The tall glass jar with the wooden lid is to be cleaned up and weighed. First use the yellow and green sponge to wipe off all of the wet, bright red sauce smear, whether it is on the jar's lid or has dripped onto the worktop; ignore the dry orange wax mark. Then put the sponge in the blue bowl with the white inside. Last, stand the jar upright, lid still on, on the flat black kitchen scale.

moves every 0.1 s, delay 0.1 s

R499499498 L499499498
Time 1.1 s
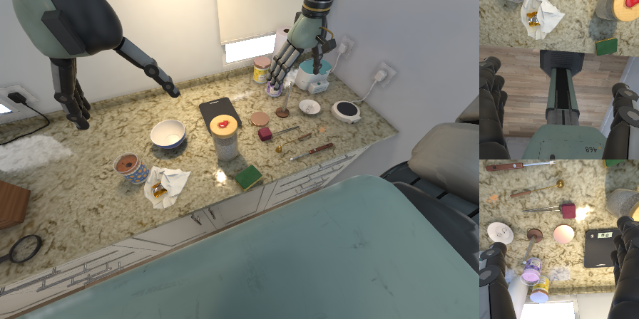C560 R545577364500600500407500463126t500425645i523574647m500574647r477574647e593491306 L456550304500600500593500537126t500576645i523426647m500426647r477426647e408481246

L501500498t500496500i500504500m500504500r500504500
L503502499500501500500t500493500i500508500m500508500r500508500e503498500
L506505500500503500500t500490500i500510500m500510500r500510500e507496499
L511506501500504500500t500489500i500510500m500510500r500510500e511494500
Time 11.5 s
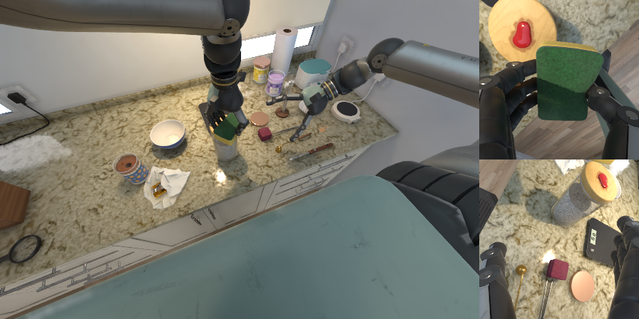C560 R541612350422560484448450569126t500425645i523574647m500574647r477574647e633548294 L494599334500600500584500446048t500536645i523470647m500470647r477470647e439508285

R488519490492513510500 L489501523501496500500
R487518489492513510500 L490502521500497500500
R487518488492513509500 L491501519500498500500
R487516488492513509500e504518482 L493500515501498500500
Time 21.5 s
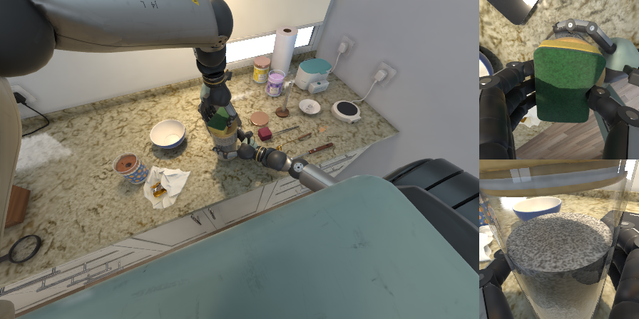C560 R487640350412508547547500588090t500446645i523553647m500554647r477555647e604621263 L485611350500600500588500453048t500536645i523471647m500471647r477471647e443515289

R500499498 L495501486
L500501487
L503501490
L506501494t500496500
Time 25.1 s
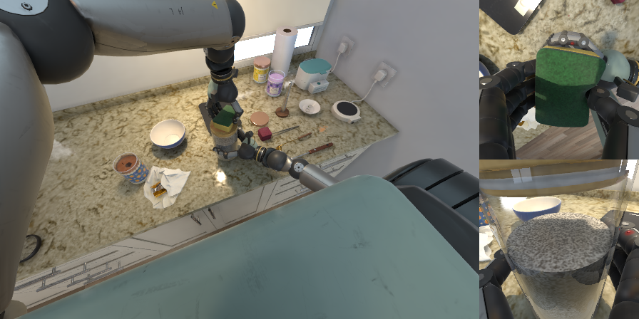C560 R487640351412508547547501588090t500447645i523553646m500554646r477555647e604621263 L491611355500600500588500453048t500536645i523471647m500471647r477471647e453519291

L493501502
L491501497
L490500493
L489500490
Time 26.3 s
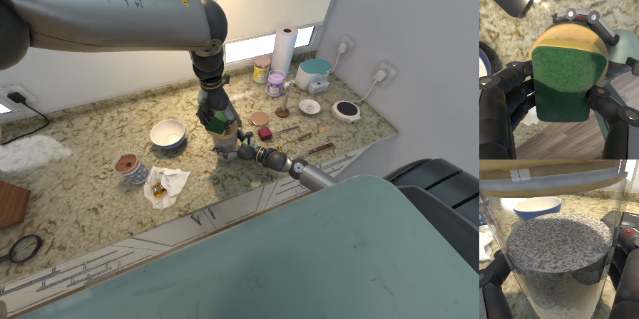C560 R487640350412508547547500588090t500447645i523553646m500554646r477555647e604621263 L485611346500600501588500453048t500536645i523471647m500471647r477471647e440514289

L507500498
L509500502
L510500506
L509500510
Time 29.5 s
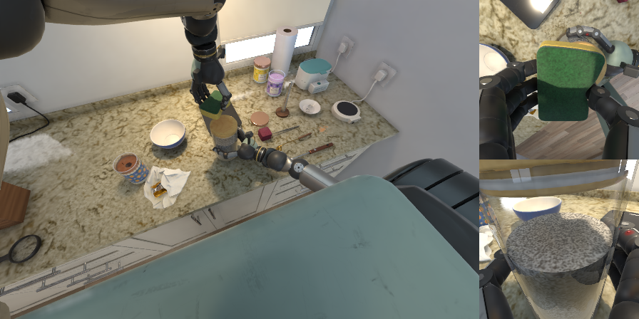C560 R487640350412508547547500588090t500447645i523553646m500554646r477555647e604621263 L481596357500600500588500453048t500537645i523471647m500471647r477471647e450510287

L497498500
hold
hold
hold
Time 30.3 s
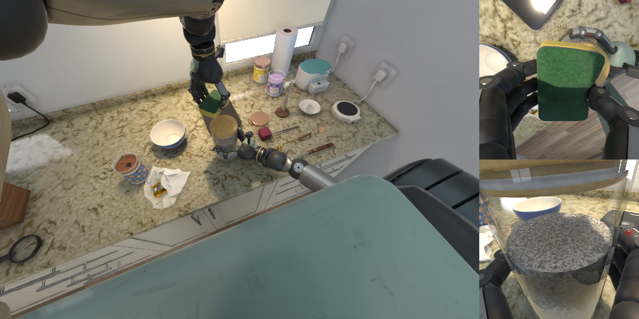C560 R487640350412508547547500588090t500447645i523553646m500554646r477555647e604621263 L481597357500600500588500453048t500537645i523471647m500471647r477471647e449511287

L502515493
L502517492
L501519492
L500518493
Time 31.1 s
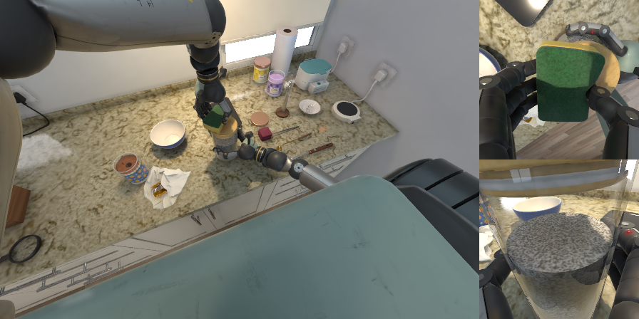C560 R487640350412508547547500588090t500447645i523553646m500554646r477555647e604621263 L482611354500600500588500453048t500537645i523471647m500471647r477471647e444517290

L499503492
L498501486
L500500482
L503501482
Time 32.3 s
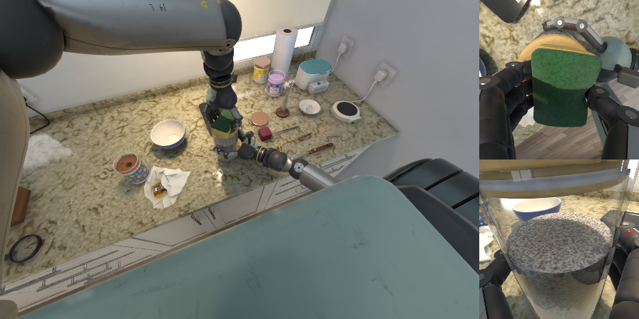C560 R487640351412508547548501588090t500447645i523553646m500554646r477555647e604621263 L491611350500600500588500453048t500535645i523470647m500470647r477470647e448517291

L501500515
L496500514
L491501511
L486501508
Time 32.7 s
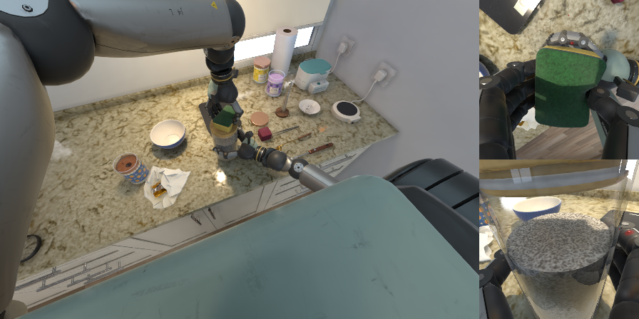C560 R487640351412508547547501588090t500447645i523553646m500554646r477555647e604622263 L491611355500600500588500453048t500536645i523471647m500471647r477471647e452519291

L483500504
L481500499
L482500493
L484501488
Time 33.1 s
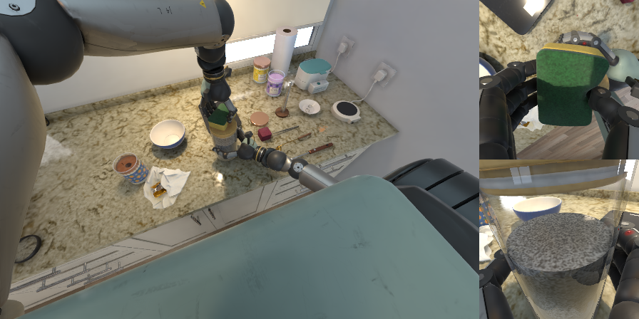C560 R487640350412508547547500588090t500447645i523553646m500554646r477555647e604622263 L484611356501600500588499453048t500538645i523472647m500472647r477472647e447518291

L489500484
L493500481
L499501481
L504501482
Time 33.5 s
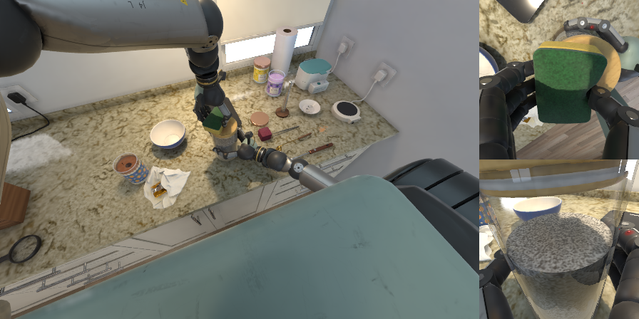C560 R487640350412508547547500588090t500447645i523553646m500554646r477555647e604621263 L482611350500600501588500453048t500537645i523471647m500471647r477471647e440516289

L508501484
L513501488
L516501493
L518501498
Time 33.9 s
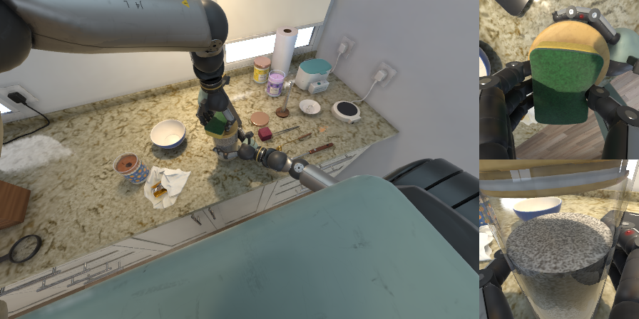C560 R488640350412508547547500588090t500447645i523553646m500554646r477555647e605621263 L486611346500600501588500453048t500535645i523470647m500470647r477470647e441515289

L517501504
L514501509
Rt500523499i500486501m500487501 L509501513
L505501515
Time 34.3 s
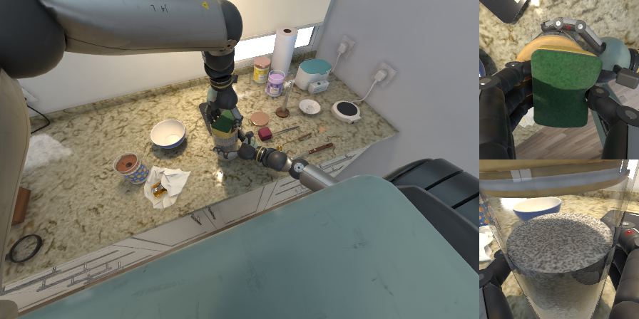C560 R487640351412508547547501588090t500447645i523553646m500554646r477555647e604621263 L492612350500600500588500453048t500535645i523470647m500470647r477470647e449517291

L500500516
L496500515
L490501512
L486501508
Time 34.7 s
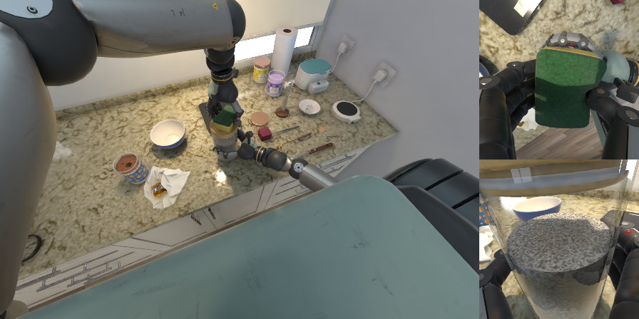C560 R487640351412508547547501588090t500447645i523553647m500554646r477555647e604622263 L490612356500600500588499453048t500537645i523472647m500471647r477471647e453520291

L482500504
L481501499
L482501493
L483501488
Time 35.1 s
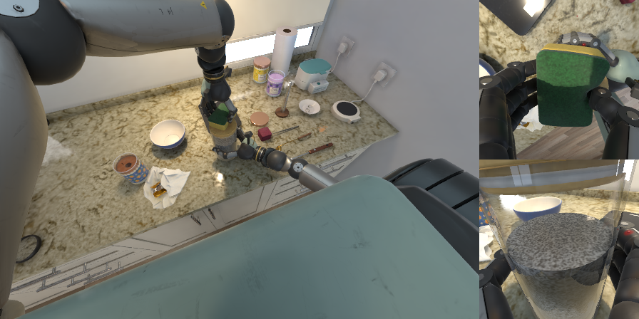C560 R486640350412508547547500588090t500447645i523553647m500554647r477555647e603622263 L484612356501600500588499453049t500538645i523472647m500472647r477472647e448518291

L486501483
L491501481
L498501481
L505501482
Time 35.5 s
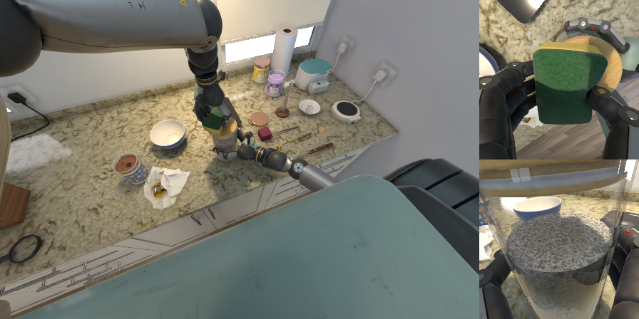C560 R487640350412508547547500588090t500447645i523553647m500554647r477555647e604621263 L482612350501600501588500453048t500537645i523471647m500471647r477471647e440516289

L510501484
L513501487
L516501492
L516501498
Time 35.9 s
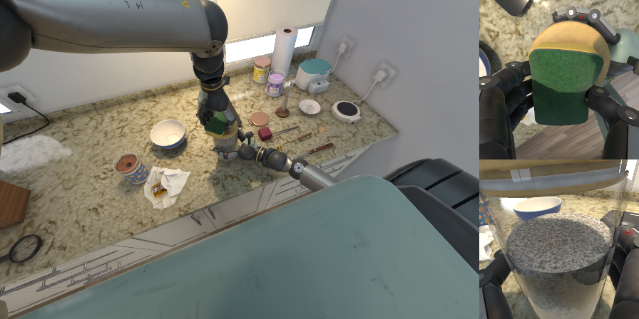C560 R488640350412508547547500588090t500447645i523553647m500554647r477555647e604621263 L486612346500600501588500453048t500535645i523470647m500470647r477470647e441515289

L515500504
L514500509
L509501512
L505501514
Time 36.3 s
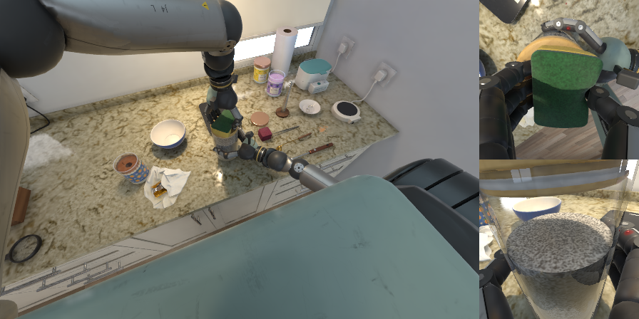C560 R487640351412508547547500588090t500447645i523553647m500554647r477555647e604621263 L491612349500600500588500453048t500535645i523470647m500470647r477470647e447516290

L500500515
L495500515
L489501512
L486501508
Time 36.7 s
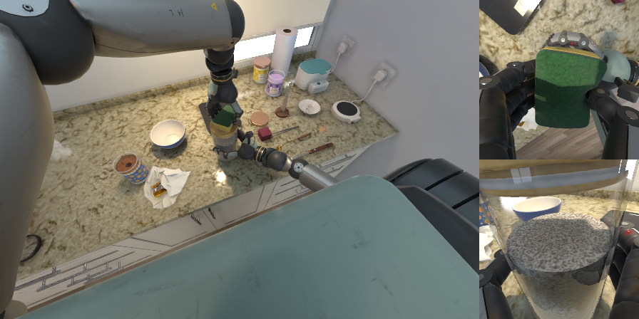C560 R487640351412508547547501588090t500447645i523553647m500554647r477555647e604622263 L490612356500600500588499453048t500537645i523472647m500471647r477471647e452519291

L482500503
L480500499
L481500493
L485501490e482500500
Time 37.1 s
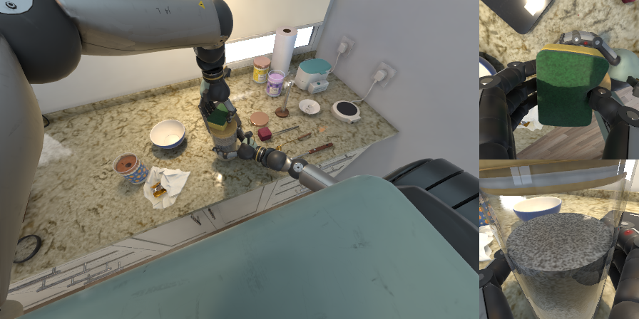C560 R487640350412508547547500588090t500447645i523553647m500554647r477555647e604622263 L484612356501600500588499453049t500538645i523472647m500472647r477472647e447518291

L490501492
L495501495
hold
hold
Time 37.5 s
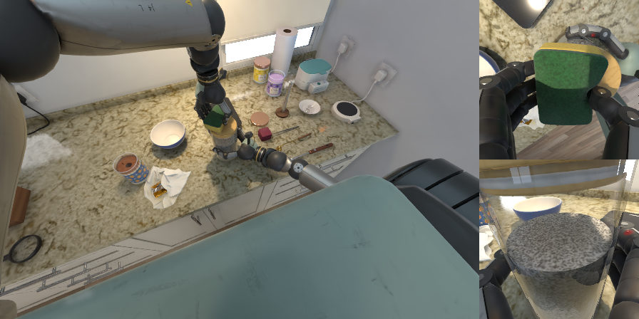C560 R487640350412508547547500588090t500447645i523553647m500554647r477555647e604622263 L482612354501600500588500453049t500538645i523471647m500472647r477472647e444518291

L496501491
L495500484
L498500481
L504500481
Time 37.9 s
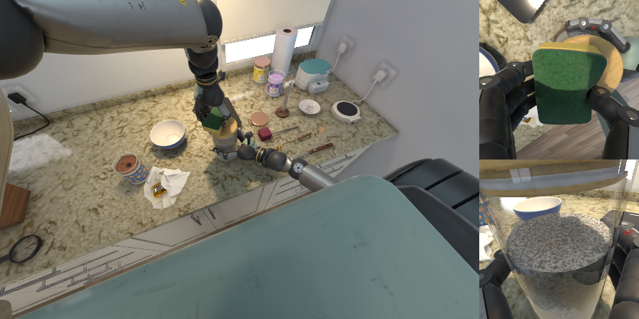C560 R487641350412508547547500588090t500446645i523553647m500554647r477555647e604621263 L481612350500600501588500453048t500537645i523471647m500471647r477471647e439516290

L509500484
L512500488
L515500494
L517499499
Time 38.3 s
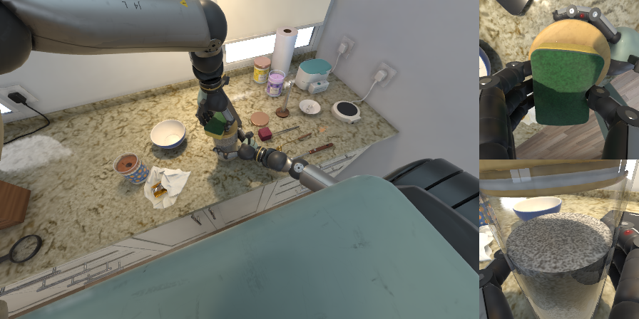C560 R487641350412508547547500588090t500446645i523553647m500554647r477555647e604621263 L485612346500600500588500453048t500536645i523470647m500471647r477471647e439516289

L517500504
L514500508
L509500512
R499499499 L504501514
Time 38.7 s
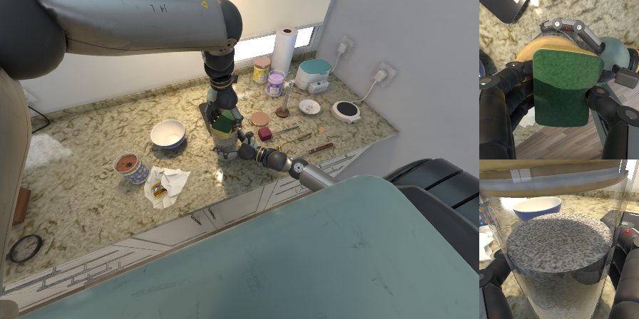C560 R487641351412508547547500588090t500446645i523553647m500554647r477555647e604621263 L491612349500600500588500453048t500536645i523470647m500471647r477471647e446517290

L499501515
L495500515
L489500513
L485500509
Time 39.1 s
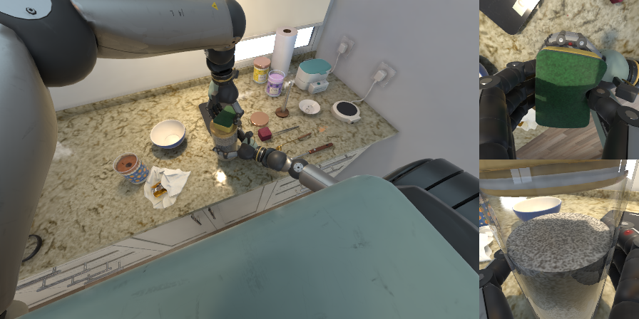C560 R487640351412508547547501588090t500446645i523553647m500554647r477555647e604622263 L490612356500600500588500453048t500537645i523471647m500471647r477471647e453520291

L482500503
L481501498
L481500492
L484500488
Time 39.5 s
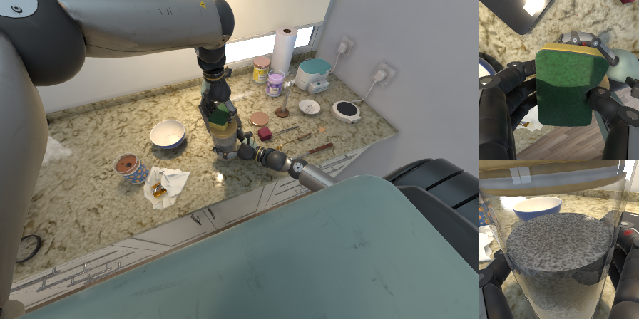C560 R487640350412508547547500588090t500446645i523553647m500554647r477555647e603622263 L484612356501600500588499453048t500538645i523471647m500472647r477472647e447519291

L488500484
L493499481
L499500481
L504501482
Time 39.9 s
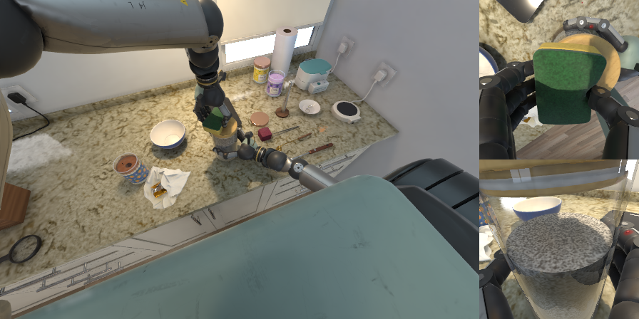C560 R487640350412508547547500588090t500446645i523553647m500554647r477555647e604622263 L482612350500600500588500453048t500537645i523471647m500471647r477471647e440516290

L508501485
L512501489
L515501494
L516500499
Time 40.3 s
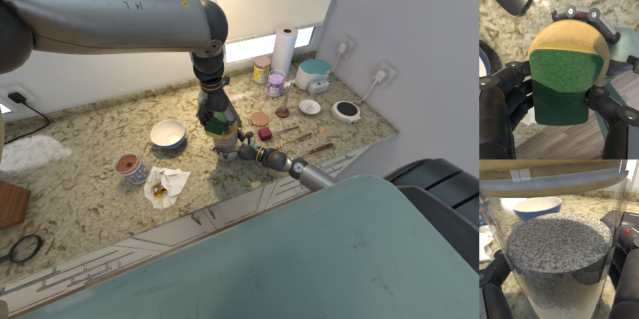C560 R487640350412508547547500588090t500446645i523553647m500554647r477555647e604621263 L485612346500600500588500453048t500536645i523470647m500470647r477470647e440515289

L516500504
L514500509
L509500513
L505500515
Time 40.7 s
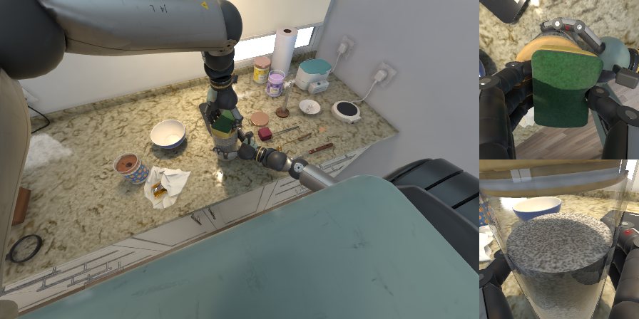C560 R487640351412508547547500588090t500446645i523553647m500554647r477555647e604622263 L492612350500600500588500453048t500536645i523470647m500470647r477470647e449518291

L499500516
L495500515
L490500512
L486500508
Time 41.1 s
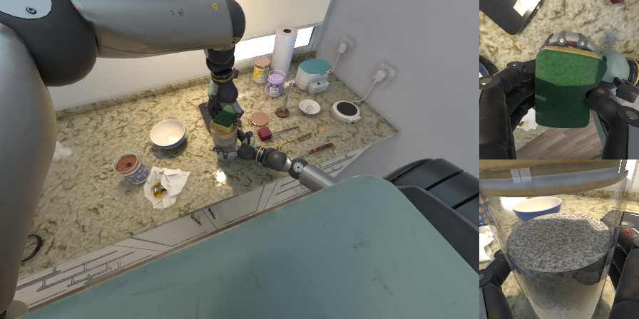C560 R487640351412508547547501588090t500446645i523553647m500554647r477555647e604622263 L490612356500600500588500453048t500537645i523471647m500471647r477471647e453520291

L483500504
L483500499
L483500493
L484500490
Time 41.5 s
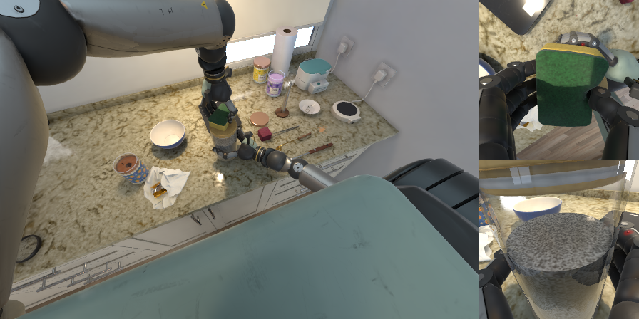C560 R487640350412508547547500588090t500446645i523553647m500554647r477555647e603622263 L485612356501600500588499453048t500538645i523472647m500472647r477472647e450519291

L489498492
L494495495
L496490498
L497485499
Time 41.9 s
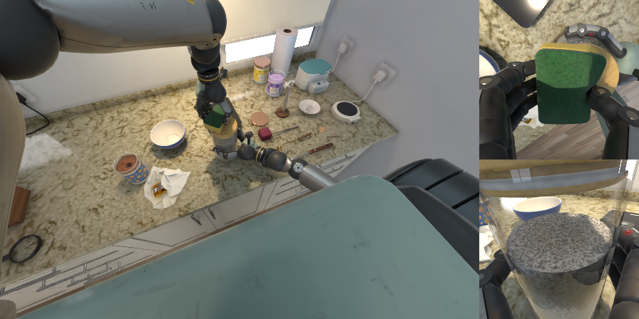C560 R487640350412508547547500588090t500446645i523553647m500554647r477555647e604622263 L482610354500600500588500453049t500537645i523471647m500471647r477471647e445516290

L496480500
L495478501
L494479502
L494480503
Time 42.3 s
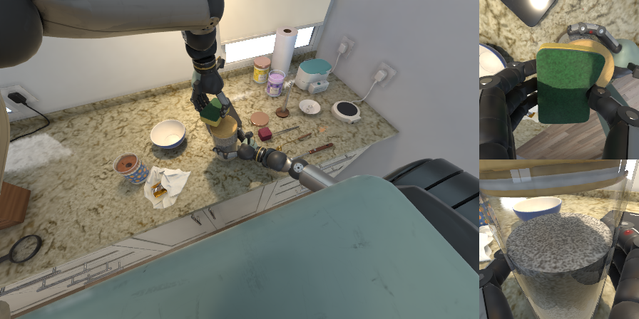C560 R487640350412508547547500588090t500446645i523553647m500554647r477555647e604622263 L480601355500600500588500453048t500537645i523471647m500471647r477471647e445512288

L494484503
L494489502
L494494500
L496496500
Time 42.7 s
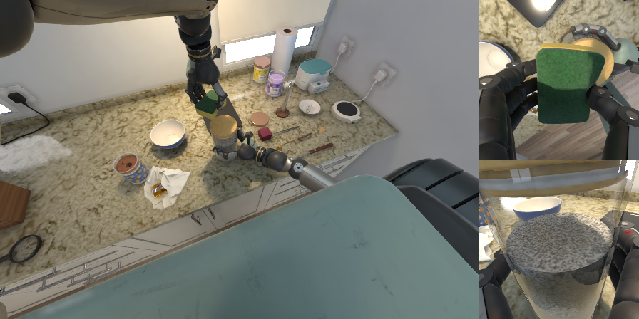C560 R487641350412508547547500588090t500446645i523553647m500554647r477555647e604622263 L478597357500600500588500453048t500537645i523471647m500471647r477471647e447510287

hold
hold
hold
L496499498
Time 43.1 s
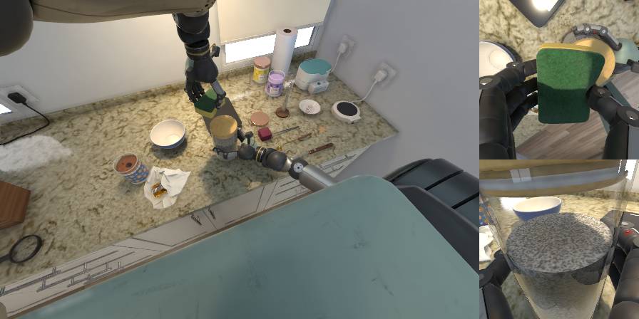C560 R487641350412508547547500588090t500446645i523553647m500554647r477555647e604622263 L478596357500600500588500453048t500537645i523471647m500471647r477471647e447510287

L492499498500498500500
L485499500500497500500
L479500501500496500500
L470501503500493500500
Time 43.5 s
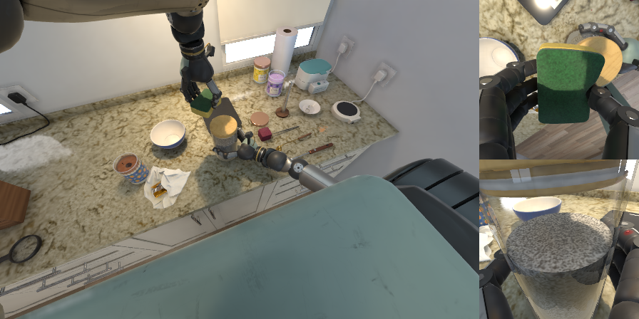C560 R487641350412508547547500588090t500446645i523553647m500554647r477555647e604622263 L472596358500600500590500456048t500537645i523471647m500471647r477471647e443510287

L463503503500492500500
L458505504500490500500
L455506504500489500500
L456509502500488500500
